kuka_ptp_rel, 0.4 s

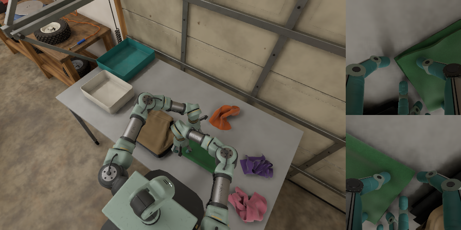R joints 86 -12 -103 77 -124 99 148, 436 141 844, 4 -8 -100, -3 100 -8, 53, tips 0 -34 146, 30 17 147, -30 17 146. L joints 96 25 -120 81 -96 71 -57, 568 146 842, 1 -9 -100, 4 -100 9, 54, tips 0 35 147, 30 -18 147, -30 -17 147. Torso joints 350. Base. Camera 1 -114 1959, 45 33 -83, 59 -81 0

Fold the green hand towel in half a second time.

R: PTP_REL {A1 -0.41, A2 -0.07, A3 -0.21, A4 -0.38, A5 -0.17, A6 -0.30, A7 -0.08}
R: GRIP(52.8)
L: PTP_REL {A1 -0.52, A2 -0.13, A3 -0.04, A4 -0.17, A5 -0.21, A6 -0.42, A7 0.24}
L: GRIP(53.3)
